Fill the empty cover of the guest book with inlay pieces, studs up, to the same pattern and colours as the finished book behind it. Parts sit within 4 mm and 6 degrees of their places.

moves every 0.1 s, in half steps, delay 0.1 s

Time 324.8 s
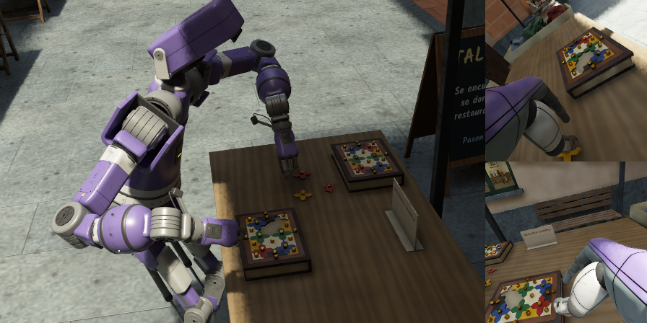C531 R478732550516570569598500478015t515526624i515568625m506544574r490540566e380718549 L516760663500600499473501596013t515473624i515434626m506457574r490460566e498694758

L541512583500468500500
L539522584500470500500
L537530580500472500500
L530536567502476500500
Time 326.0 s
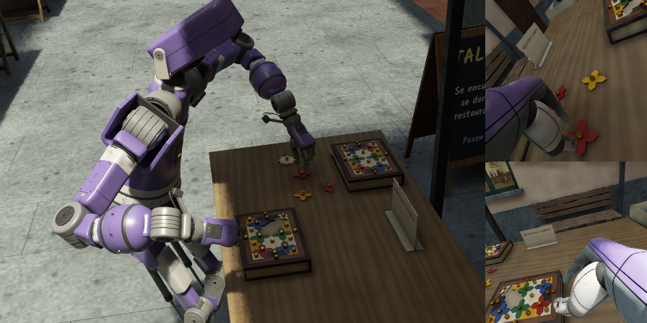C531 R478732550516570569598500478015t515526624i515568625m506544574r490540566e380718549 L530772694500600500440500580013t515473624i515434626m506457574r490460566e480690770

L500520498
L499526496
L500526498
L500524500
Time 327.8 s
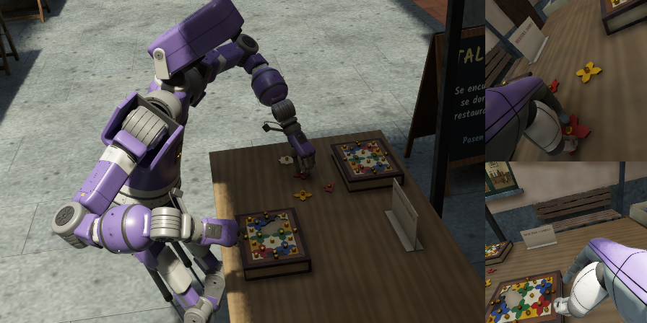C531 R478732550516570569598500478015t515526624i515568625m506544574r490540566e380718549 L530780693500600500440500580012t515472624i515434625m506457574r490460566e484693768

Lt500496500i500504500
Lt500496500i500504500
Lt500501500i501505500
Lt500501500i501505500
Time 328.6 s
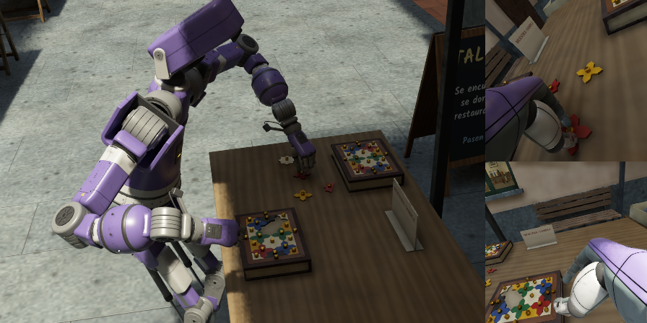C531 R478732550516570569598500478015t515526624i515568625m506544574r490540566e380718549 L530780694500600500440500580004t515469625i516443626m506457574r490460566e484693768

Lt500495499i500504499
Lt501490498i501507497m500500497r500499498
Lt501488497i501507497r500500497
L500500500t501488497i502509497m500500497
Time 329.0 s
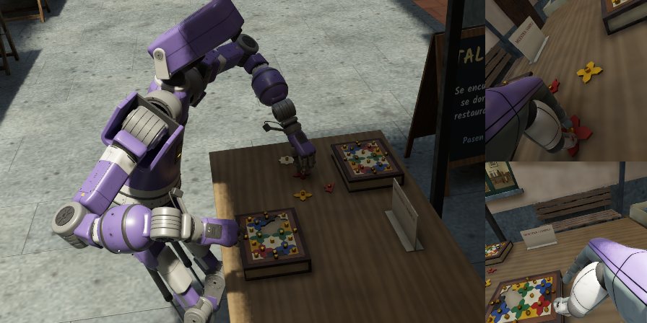C531 R478732550516570569598500478015t515526624i515568625m506544574r490540566e380718549 L530780694500600500440500580003t515469625i516446626m506457574r490460565e484693768

Lm500500497r500500497
Lm500500497r500500497
Lt501490497m500500497
Lm500500497r500499497
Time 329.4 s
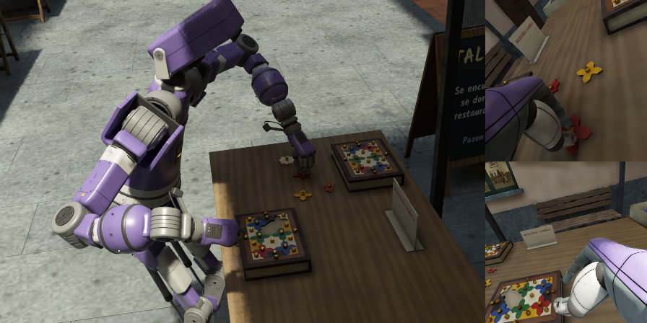C531 R478732550516570569598500478015t515526624i515568625m506544574r490540566e380718549 L530780694500600500440500580001t515467625i517445626m506456570r490460561e484693768

L500498500
L500484500m500500497r500499497
L500464498
L496444491i501510496m500500497r500499498
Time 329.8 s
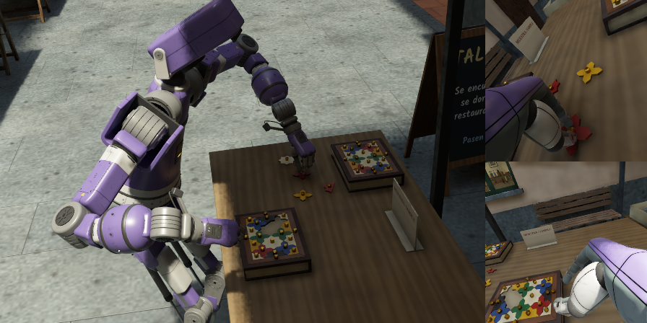C531 R478732550516570569598500478015t515526624i515568625m506544574r490540566e380718549 L530778694500600500440500580001t515467624i517445626m506456566r490459558e483692769

L491432477
L487434458
L483448438t502490498m500499499r500499499
L480464422
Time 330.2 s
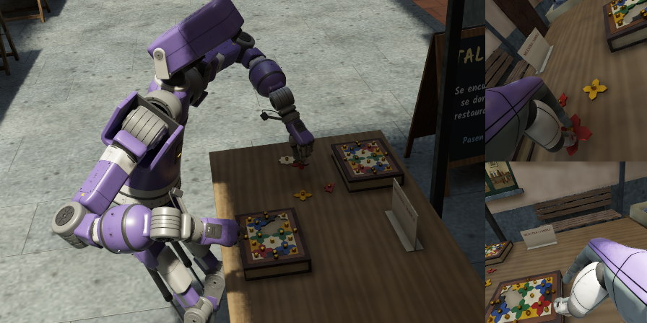C531 R478732550516570569598500478015t515526624i515568625m506544574r490540566e380718549 L529765689500600500440500580001t515467624i517445626m506456564r490458556e482690770

L479480416
L476490411e568520452
L474494411
L476496413
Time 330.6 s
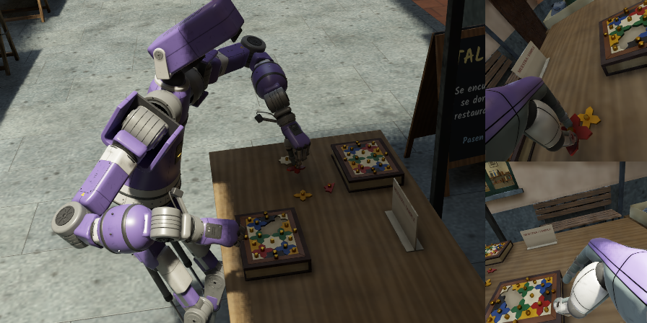C531 R478732550516571569598500478015t515526624i515568625m506544574r490540566e380718549 L524760672500600500440500580002t515467625i517445626m506455563r490457555e493693762

L476500413
L476500413
L476500413498502500500e559528419
L476500413e554524412
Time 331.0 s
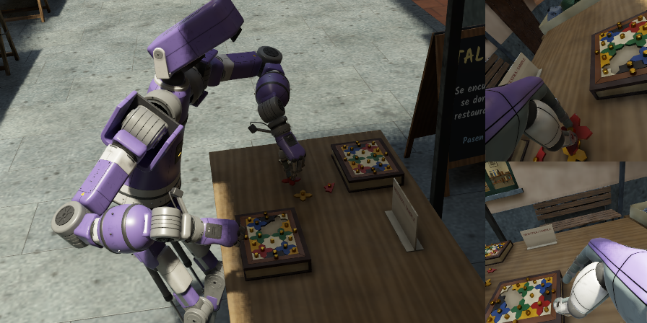C531 R478732550516571569598500478015t515526624i515568625m506544574r490540566e380718549 L519760653500600500440500580002t515467625i517445626m506455563r490457555e507700748

L476500413e547524407
L476496413
L475502415
L474502413
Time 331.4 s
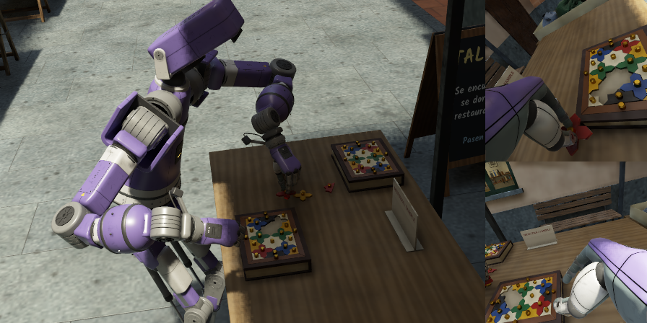C531 R478732550516571569598500478015t515526624i515568625m506544574r490540566e380718549 L514760635500600500440500580002t515467625i517445626m506455563r490457555e517705728

L476506419
L480514431e509516421
L485522446
L491526463
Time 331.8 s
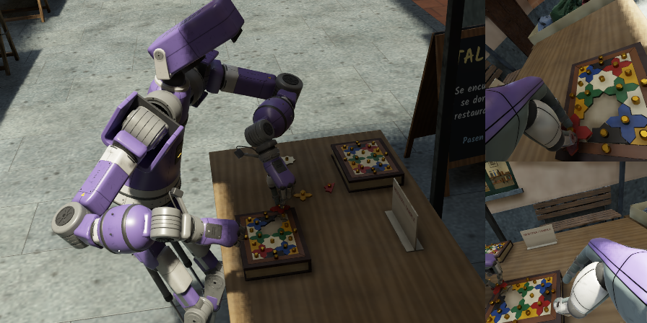C531 R478732550516571569598500478015t515526624i515568625m506544574r490540566e380718549 L509761618500600500440500580002t515467625i517445626m506455563r490457555e521710709

L494526481
L496516493
hold
L500500500
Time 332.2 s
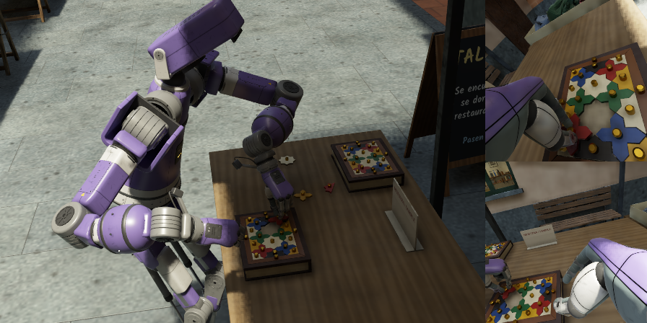C531 R478732550516571569598500478015t515526624i515568625m506544574r490540566e380718549 L508766612500600500440500580002t515467625i517445626m506455563r490457555e520713703

hold
hold
L500500500502502500500
L498502500504502499500
hold
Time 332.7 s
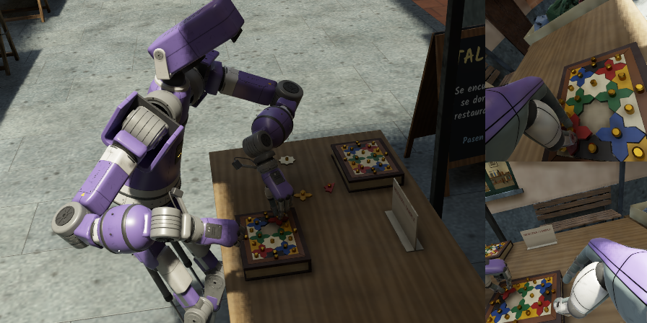C531 R478732550516570569598500478015t515526624i515568625m506544574r490540566e380718549 L508766612500600501441499581002t515467625i517445626m506455563r490457555e520713703

L500504500
Lt503490497i501509497
hold
hold
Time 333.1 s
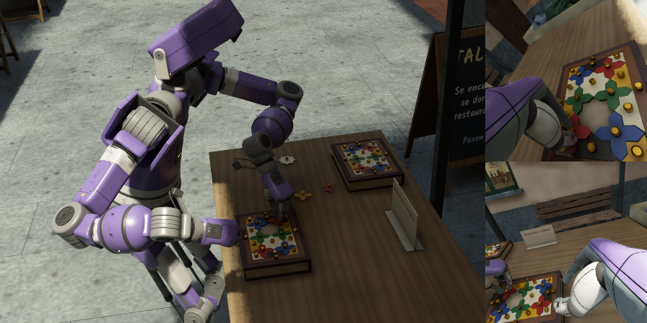C531 R478732550516570569598500478015t515526624i515568625m506544574r490540566e380718549 L507767612500600501441499581002t516467625i516445626m506455563r490457555e520713703

L500500500502500502500
L498500500502502502500
hold
L500502502
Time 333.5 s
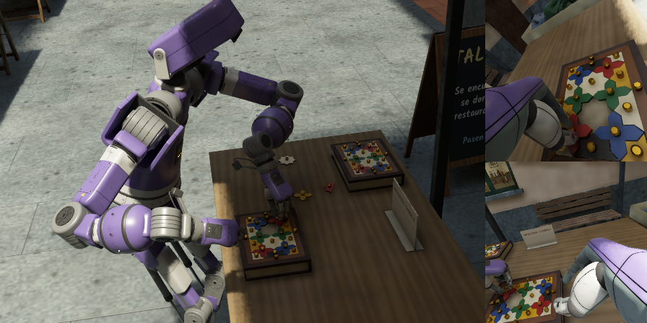C531 R478732550516570569598500478015t515526624i515568625m506544574r490540566e380718549 L507767612499600502442498581002t517467625i516445626m506455563r490457555e520713702

L500504502
L500504500t500490497
L500504500
L500500500
hold
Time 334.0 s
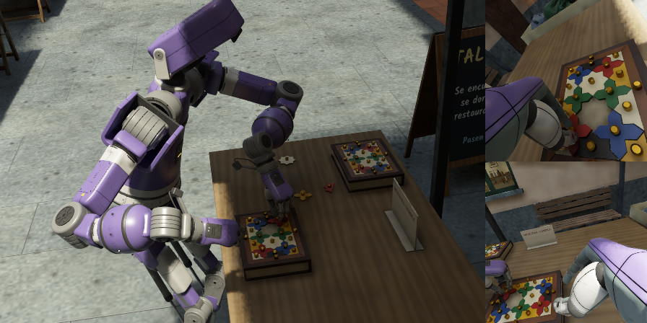C531 R478732550516570569598500478015t515526624i515568625m506544574r490540566e380718549 L507767612500600502442498581002t516467625i516445626m506455563r490457555e520713703

hold
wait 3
L500500500500502500500
L500500500500504500500
L500498500500508500500
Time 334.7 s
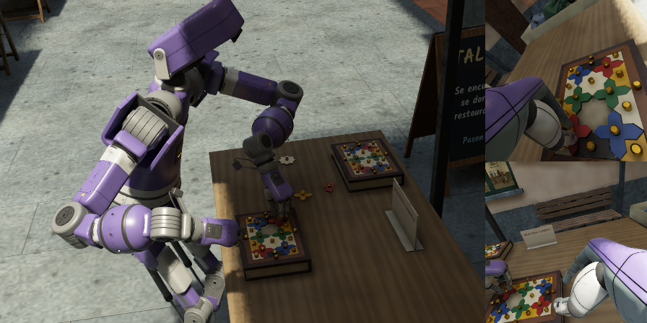C531 R478732550516570569598500478015t515526624i515568625m506544574r490540566e380718549 L507767613499600502442498582002t516467625i516445626m506455563r490457555e520713703

L500498500500512500500
L500500498500512498500
hold
L500500500
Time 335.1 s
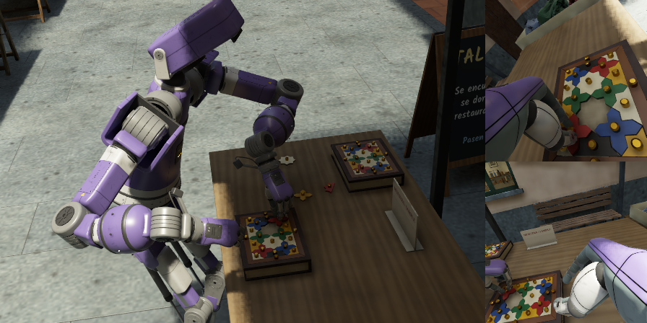C531 R478732550516570569598500478015t515526624i515568625m506544574r490540566e380718549 L507767612500600502448498585002t516467625i516445626m506455563r490457555e520712704

hold
hold
hold
L500502500500498502500
Lt500490497
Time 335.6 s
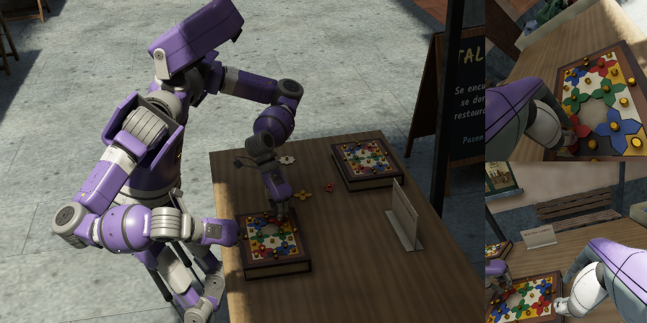C531 R478732550516570569598500478015t515526624i515568625m506544574r490540566e380718549 L507767612500600502449498586002t516467625i516445626m506455563r490457555e520712704

L500502500500498500500
L500502500
hold
L500504500
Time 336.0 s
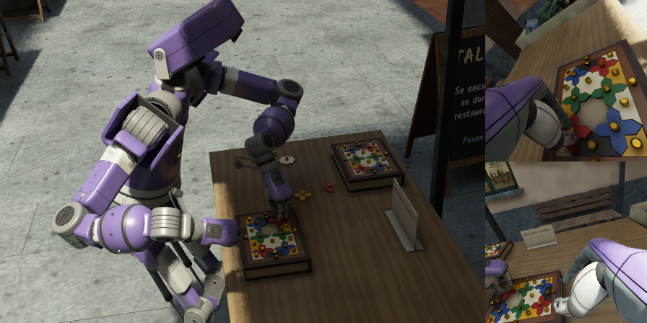C531 R478732550516570569598500478015t515526624i515568625m506544574r490540566e380718549 L507767612500600502448498585002t515467625i516445626m506455563r490457555e520712704

hold
hold
L498502500
hold
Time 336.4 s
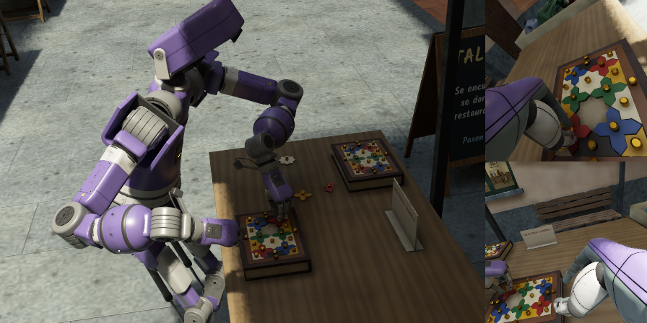C531 R478732550516570569598500478015t515526624i515568625m506544574r490540566e380718549 L507768612500600502448498585002t515467625i516445626m506455563r490457555e520713704

hold
L500500500
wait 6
L502500500500498500500
L502498500500494500500
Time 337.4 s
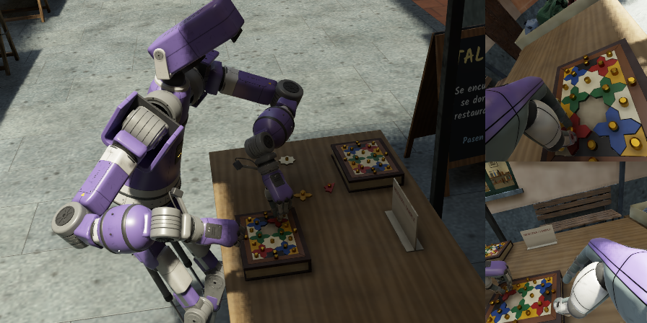C531 R478732550516570569598500478015t515526624i515568625m506544574r490540566e380718549 L507768612500600502447498585002t515466625i516445626m506455563r490457555e520713704

L500498500500494500500
L500500500500494500500
hold
hold
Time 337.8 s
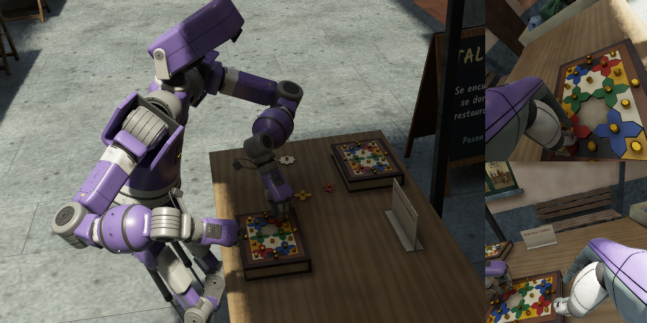C531 R478732550516570569598500478015t515526624i515568625m506544574r490540566e380718549 L507768612500600503444498583002t515467625i516445626m506455563r490457555e520713703

hold
L500500498500500498500
L498500498497500496500
L496500501497498496500
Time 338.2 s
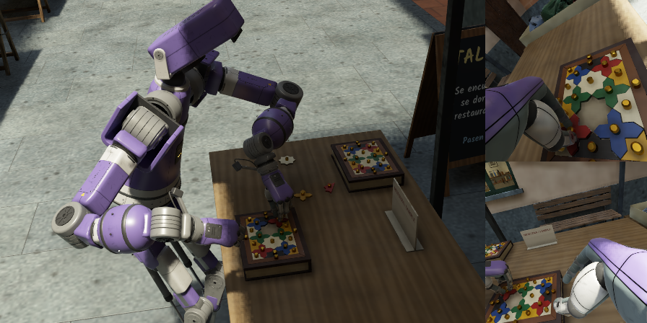C531 R478732550516570569598500478015t515526624i515568625m506544574r490540566e380718549 L507768612501600502444499583002t515467625i516445626m506455563r490457555e520714703

hold
L500502500
hold
L500502500
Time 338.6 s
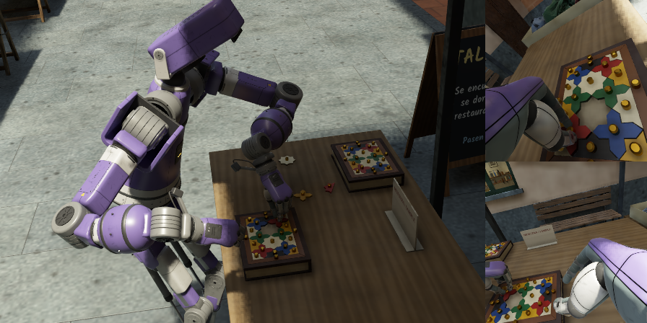C531 R478732550516570569598500478015t515526624i515568625m506544574r490540566e380718549 L507768612502600501443500582002t515467625i516445626m506455563r490457555e519714703

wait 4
L500502500
hold
hold
hold
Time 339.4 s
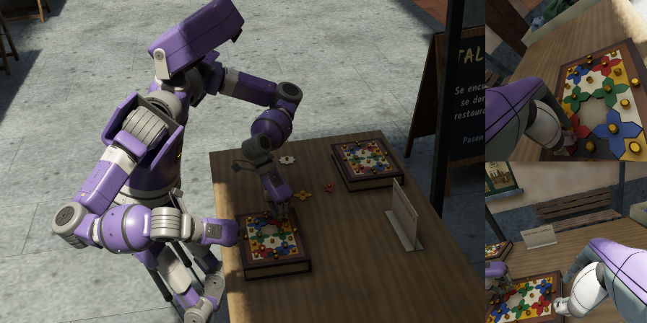C531 R478732550516570569598500478015t515526624i515568625m506544574r490540566e380718549 L507768612502600501443500582002t515467625i516445626m506455563r490457555e519715703

Lt501495499i501505499
Lt500501500i500501500
Li500499500
Lt500502500i500499500
Lt500502500i500498500
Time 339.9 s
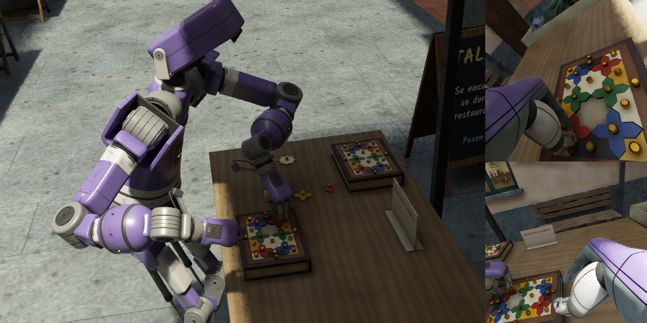C531 R478732550516570569598500478015t515526624i515568625m506544574r490540566e380718549 L507768612502600501443500582004t515468625i516444626m506455563r490457555e519715703

Lt500502500i499497500
Lt500503500i499493499m500500502r500502504
Lt500501499i499495499m500501507r500503506
Lt501499499m500500505r500503507
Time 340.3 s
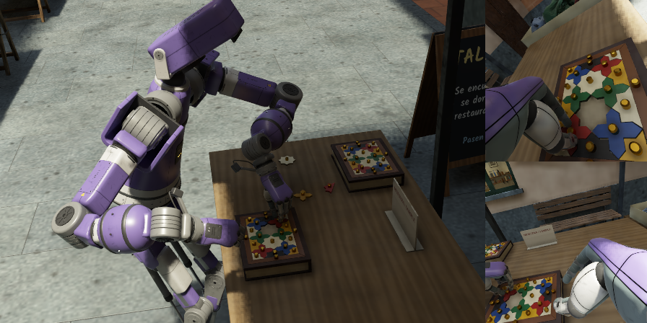C531 R478732550516570569598500478015t515526624i515568625m506544574r490540566e380718549 L507768612502600501443500582008t515471625i516441626m506455563r490457556e519715703

Lm500500503r500501506
L500498500t500499500m500501504r500500504
Lr500500503
L500494500m500501504
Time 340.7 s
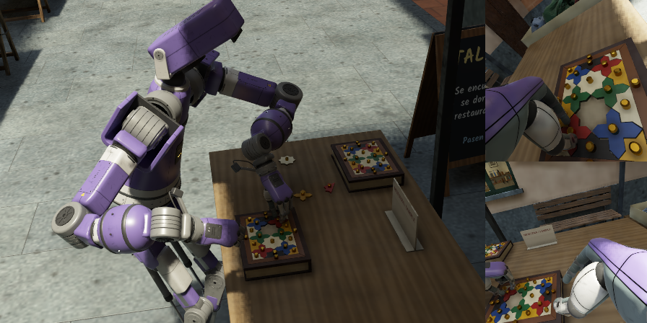C531 R478732550516570569598500478015t515526624i515568625m506544574r490540566e380718549 L507768612502600501443500582008t515470624i515437625m507456569r490460564e519714703

L500492500r500500501
L500488500m500499502
L500486500
L500482500
